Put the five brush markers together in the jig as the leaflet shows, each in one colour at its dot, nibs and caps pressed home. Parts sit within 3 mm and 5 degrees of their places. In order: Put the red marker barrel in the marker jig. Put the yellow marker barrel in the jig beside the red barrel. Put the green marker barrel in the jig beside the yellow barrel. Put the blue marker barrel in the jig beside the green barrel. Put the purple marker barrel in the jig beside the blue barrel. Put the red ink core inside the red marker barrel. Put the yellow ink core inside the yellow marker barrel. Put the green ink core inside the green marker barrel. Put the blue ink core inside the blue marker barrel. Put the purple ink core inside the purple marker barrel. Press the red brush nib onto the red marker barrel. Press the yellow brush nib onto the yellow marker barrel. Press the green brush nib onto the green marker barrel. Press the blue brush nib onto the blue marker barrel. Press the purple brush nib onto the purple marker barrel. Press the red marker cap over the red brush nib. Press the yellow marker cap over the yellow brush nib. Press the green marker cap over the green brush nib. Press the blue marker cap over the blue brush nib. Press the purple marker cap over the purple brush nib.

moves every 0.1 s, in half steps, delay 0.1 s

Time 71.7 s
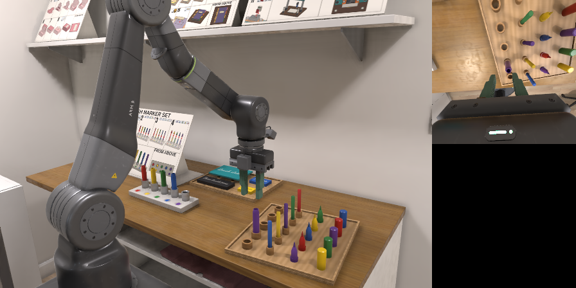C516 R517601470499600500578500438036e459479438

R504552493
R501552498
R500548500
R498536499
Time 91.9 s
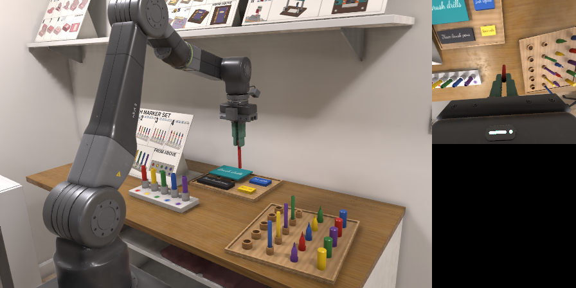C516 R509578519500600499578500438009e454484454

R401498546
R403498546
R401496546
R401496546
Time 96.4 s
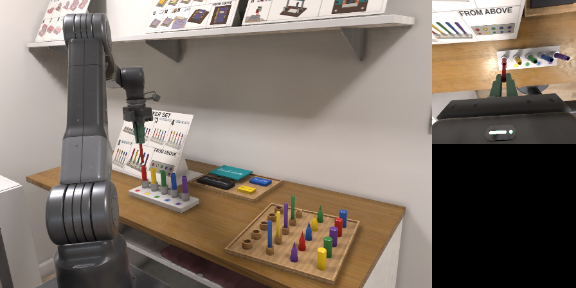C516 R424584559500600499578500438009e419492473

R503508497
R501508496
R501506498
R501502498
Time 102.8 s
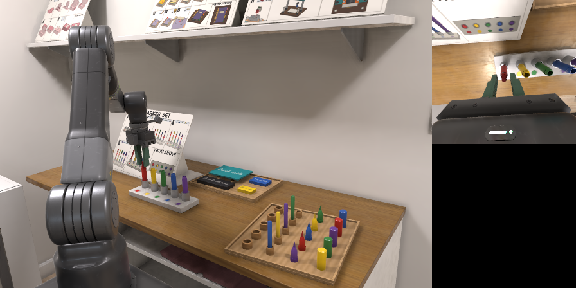C516 R424605560500600499578499438028e418499481

R504468493
R511464489
R520462479
R529466469
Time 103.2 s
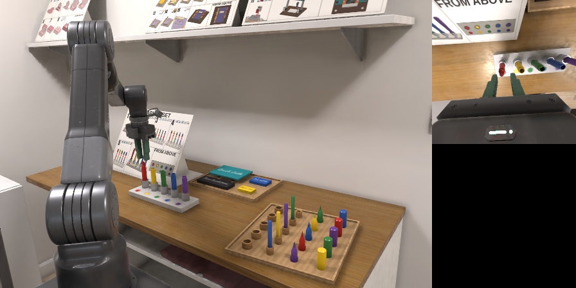C516 R426598558500600500578499438028e419496478

R543472456
R554478444
R565480435
R573482429
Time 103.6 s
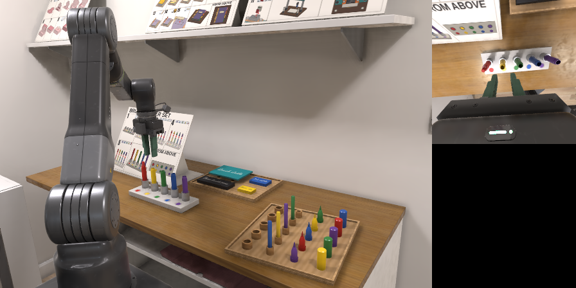C516 R436593548500600500578500438028e423489470

R578488428
R578494428
R578498426500500500500
R581500424
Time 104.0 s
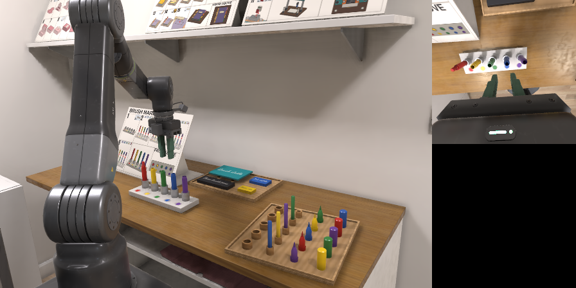C516 R453591533500600500579500438028e431483459

R579500424
R577500421
R579498422
R581496424
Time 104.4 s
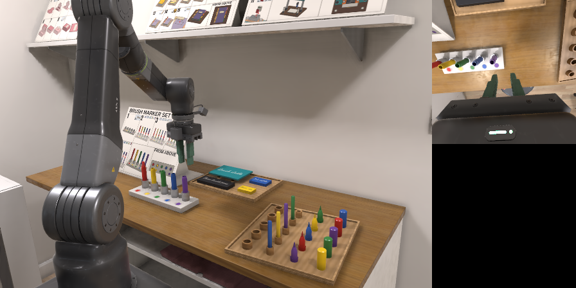C516 R471591516500600500579500438028e437479450

R580498426
R580500428
R578500428
R578498428
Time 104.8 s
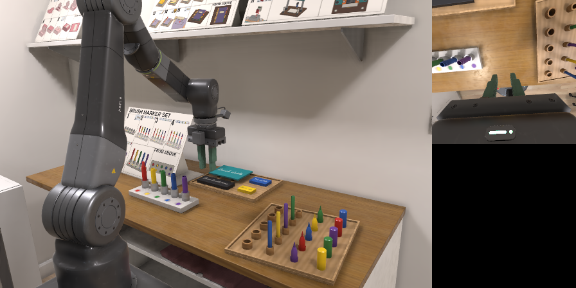C516 R489591500499600500579501438028e443477443

R578500426
R580500426
R580502426
R580504426
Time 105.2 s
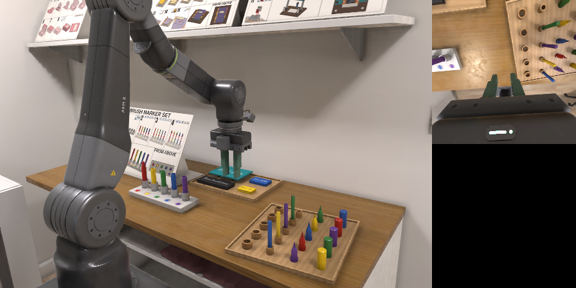C516 R506591484500600500578501438028e449476438

R580506428
R577508432
R568514440
R558522447
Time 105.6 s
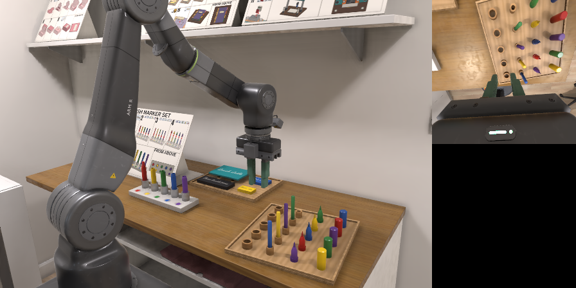C516 R523593469499600500578501438028e457477435

R545528458
R531532469
R517534484
R508540492
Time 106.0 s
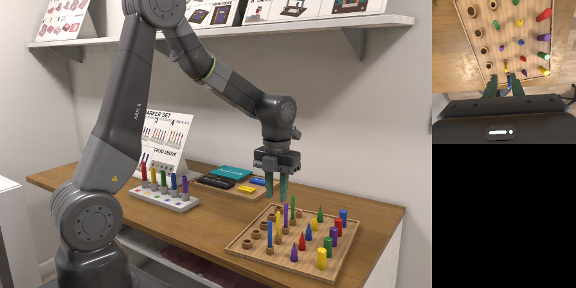C516 R532600461500600500578500438028e466480435

R501544496
R497544497
R496534499
R498522499
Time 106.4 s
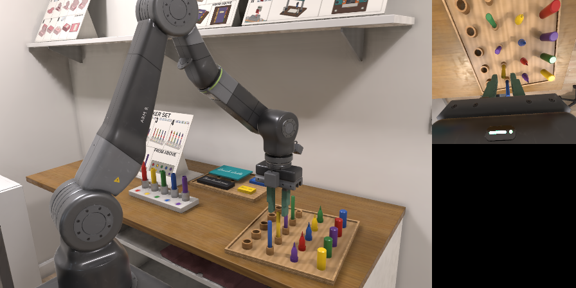C516 R533610460500600500578500438028e472484438

hold
hold
R498498499
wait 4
R498500501
hold
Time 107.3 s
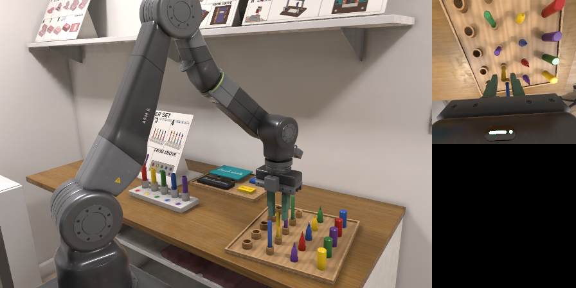C516 R533612460500600500578500438028e473485440

hold
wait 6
R499496498500500500495
R499494498
hold
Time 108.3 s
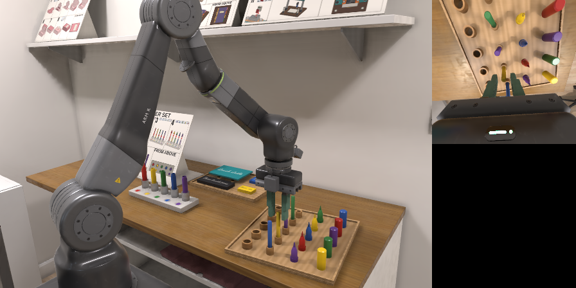C516 R533611460500600500578500438028e473485440

hold
R498498499500500500495
hold
R498498499500500500495
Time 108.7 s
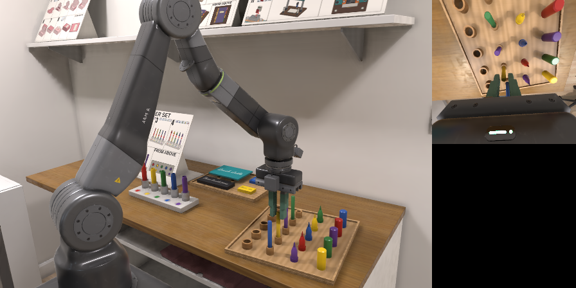C516 R533611460500600500578500438018e473485439

hold
R498498499500500500496
hold
R498500499500500500497
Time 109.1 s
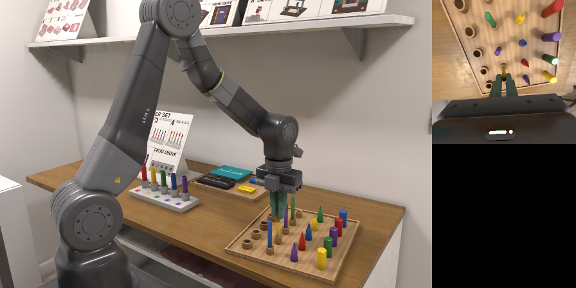C516 R533611460500600500578500438009e473485440

hold
hold
R499490498
R499478498
R496464499
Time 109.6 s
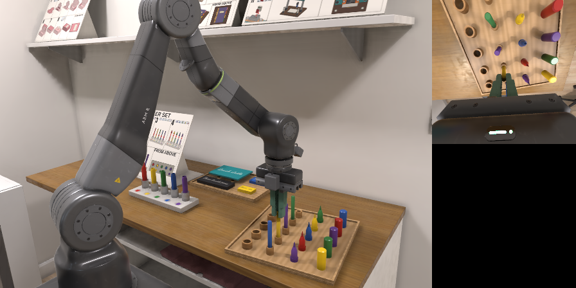C516 R533610460499600500578500438009e473485439

R496452501
R491438504
R483432508
R474432518
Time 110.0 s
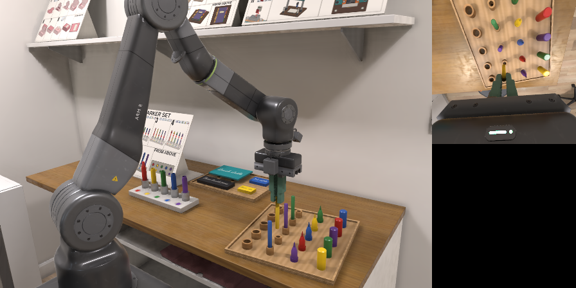C516 R532598461500600500578500438009e467481436

R467434528
R456442540
R447450550
R436456561
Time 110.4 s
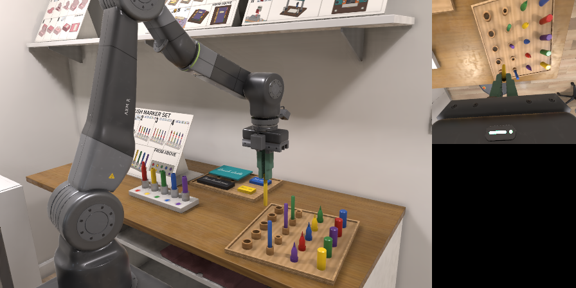C516 R524585468500600500578500438009e456476432

R427464571
R420472574
R418480573
R419490571
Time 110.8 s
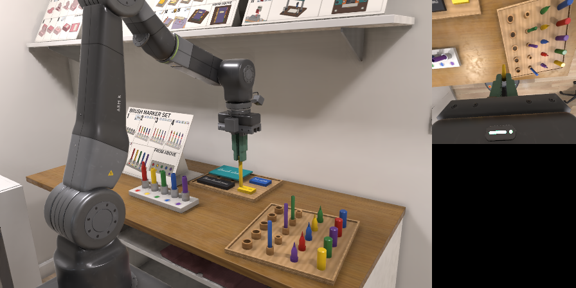C516 R508577484500600499578499438009e447474431

R419496571
R418498573
R419500576
R419502576
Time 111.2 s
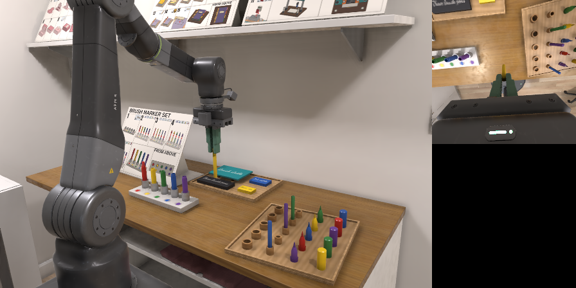C516 R490576500500600499578499438009e441474434

R417502575
R418500573
R419500571
R418502573
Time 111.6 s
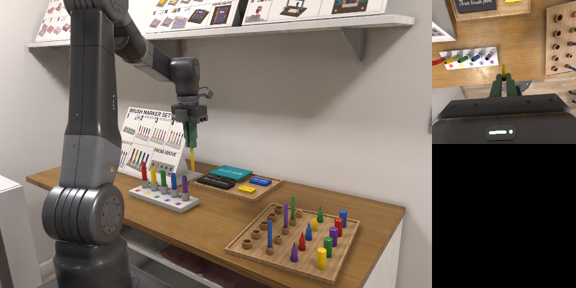C516 R472577516500600499578499438009e437475441

R419502576
R419500576
R420500574
R425500571
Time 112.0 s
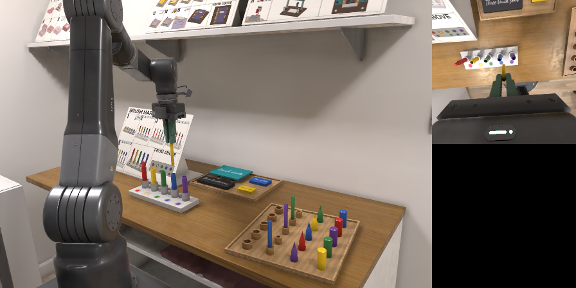C516 R454577533500600499578499438009e432479451

R430500566
R439506556
R450512547
R464514534
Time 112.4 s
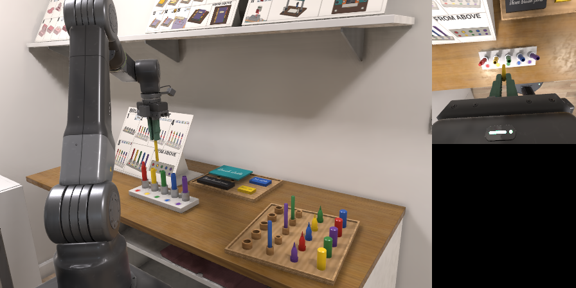C516 R439578547500600499578499438009e426484462

R475516522
R487518509
R493516502
R498508499
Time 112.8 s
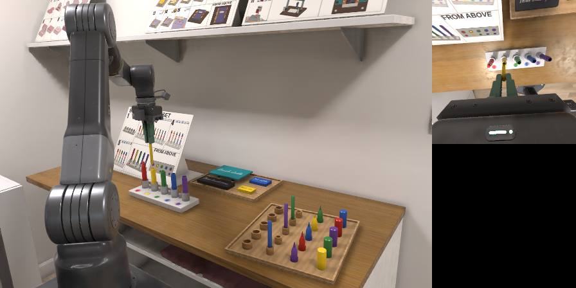C516 R434582552500600499578500438009e424487467

hold
hold
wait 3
R502498494
hold
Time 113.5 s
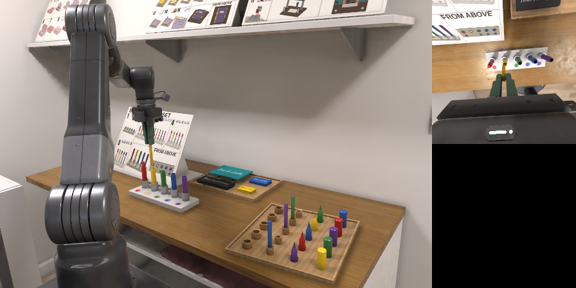C516 R434583552500600500578500438009e424488468

hold
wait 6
R501500496
R503504497
R503508497
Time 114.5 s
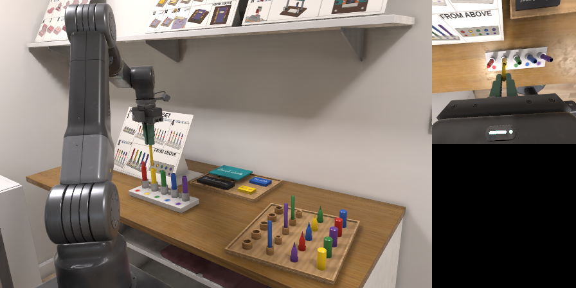C516 R434583551500600500578500438009e424488467

R501510496
R501508496
R501504496
R501502496
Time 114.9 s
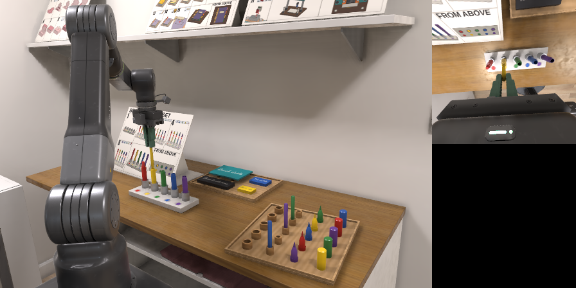C516 R435586551500600499578500438009e424488468

R499502498
R499502498
R501502498
R501502496
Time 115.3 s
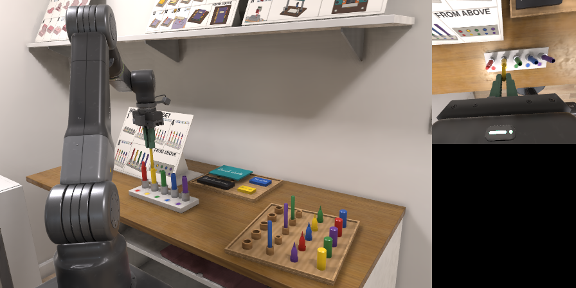C516 R434586551500600500578500438009e424488468

R501504496
R501506498
R501508498
R501508496
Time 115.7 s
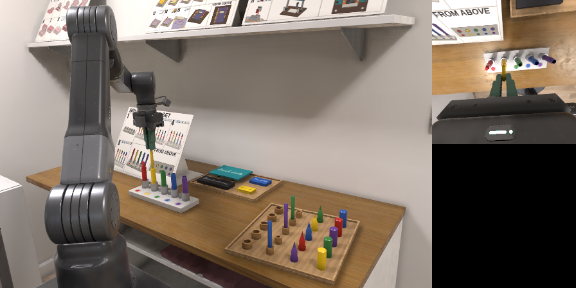C516 R434588551500600499578500438009e424488469

R501508496
R501510496
R501510496
R499510496
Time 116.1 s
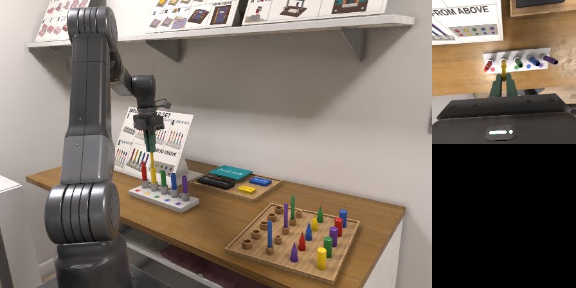C516 R435590551500600500578500438009e424489470

R499508498
R501508498
R501510498
R501510498
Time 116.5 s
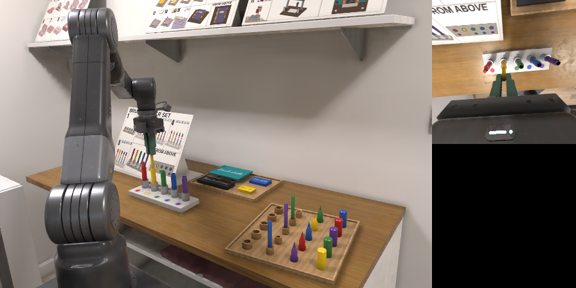C516 R435593551500600499578500438009e424490471

R501508498
R501510496
R499510496
R499510498
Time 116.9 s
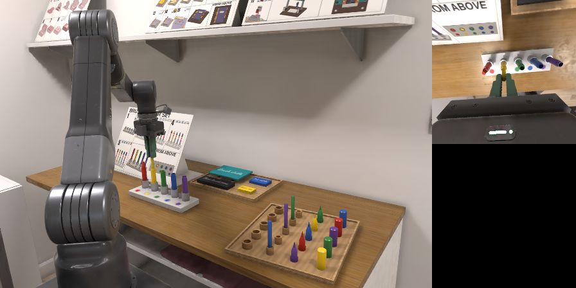C516 R435595551500600499578500438009e424490472

R499510498
R501510498
R501508496
R501510496
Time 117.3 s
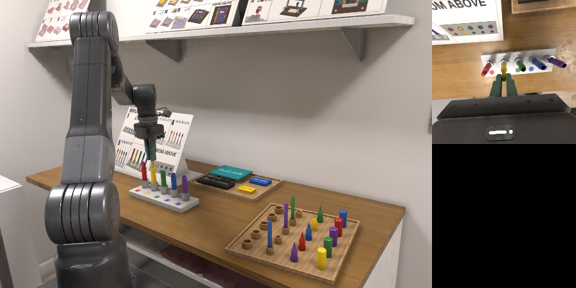C516 R434598551500600499578500438009e423491473

R501510496
R501510498
R501508498
R501510498
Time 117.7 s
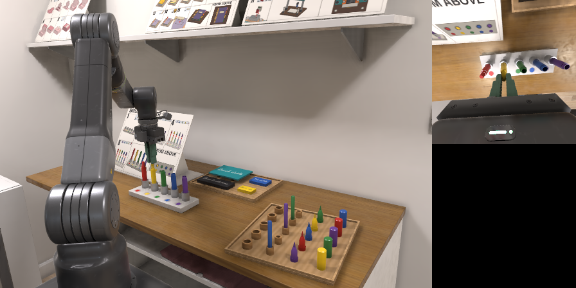C516 R435601551500600500578500438009e423492474

R501510496
R501508498
R499506498
R499504498
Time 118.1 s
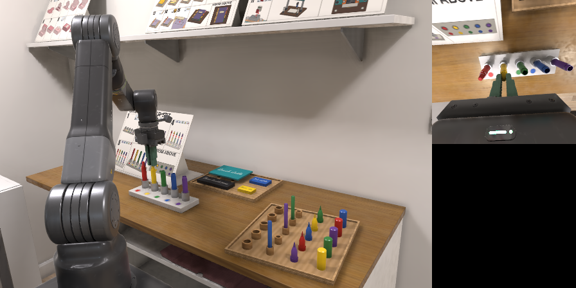C516 R435603551500600499578500438009e423493475

R501502498
R501502498
R501502498
R501502498
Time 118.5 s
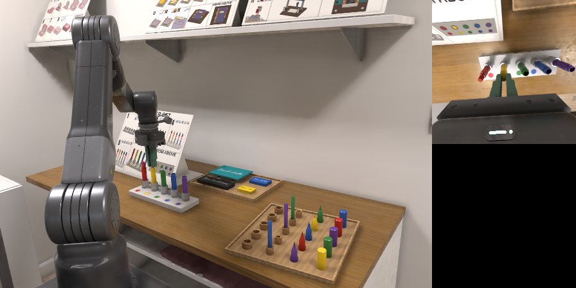C516 R434604551500600500578500438009e423493476

R501502498
hold
R501502496
hold
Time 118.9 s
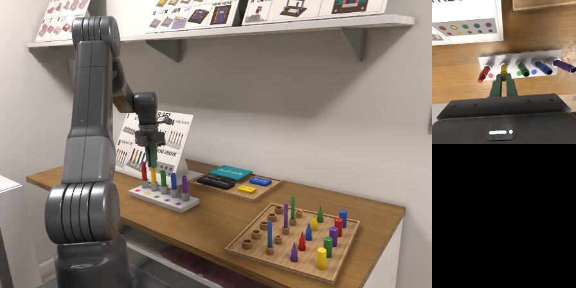C516 R434605551500600500578500438009e423494476

R501502498
hold
R501498498
hold
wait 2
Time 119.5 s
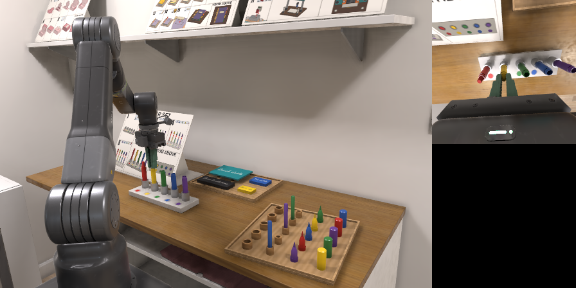C516 R435605551500600499578500438009e423494476

hold
hold
R499498498500500500519
hold
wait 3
